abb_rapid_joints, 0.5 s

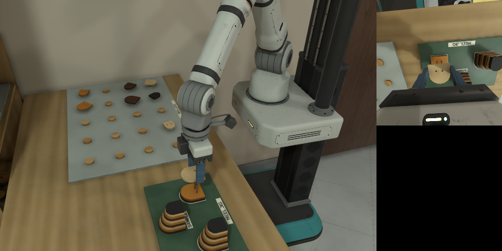R joints -44 32 99 0 49 40, 451 381 100, -1 0 -100, -6 100 0, 53. Torso joints 455. Base. Camera 630 1005 709, -20 -79 -58, -97 25 0
MoveAbsJ [-44.1,32.4,99.5,0.5,48.6,40.3], vmax, fine, tool0;
g_MoveTo 53.5;
Set_torso [455.0];
Set_base [0.0,0.0,0.0];

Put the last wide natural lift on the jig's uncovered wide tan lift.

MoveAbsJ [-44.2,35.4,100.7,0.5,44.3,40.4], vmax, fine, tool0;
g_MoveTo 42.6;
